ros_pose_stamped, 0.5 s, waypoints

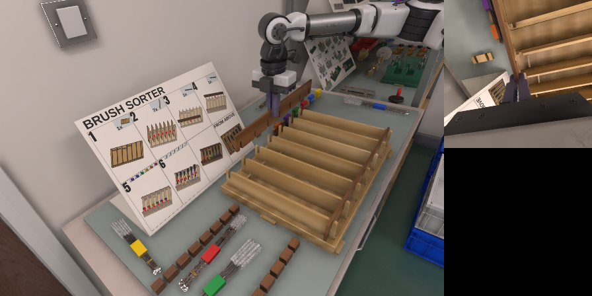R 809 96 949, 0 0 -100, -100 0 0, 5. Base. Camera 455 673 1308, 58 -57 -58, -75 -65 -10
pose: {position: {x: 0.8087, y: 0.0961, z: 0.9485}, orientation: {x: 0.707, y: -0.707, z: 0.002, w: 0.001}}
gripper: {position: 0.0051}
base: {forward: 0.0000, left: 0.0000, turn_left: 0.000}

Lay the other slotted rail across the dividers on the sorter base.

pose: {position: {x: 0.7947, y: 0.1574, z: 0.9387}, orientation: {x: 0.707, y: -0.707, z: 0.001, w: 0.000}}
gripper: {position: 0.0001}
